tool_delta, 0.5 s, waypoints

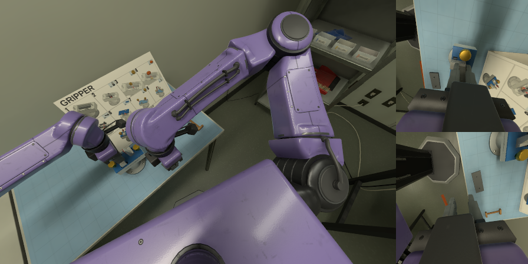R -91 440 143, 0 100 0, -67 0 75, 30. L -306 508 181, -1 100 -1, -68 0 73, 15. Camera 628, 0 87 50, 100 0 0

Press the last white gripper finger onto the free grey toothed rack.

L500500511500500500485
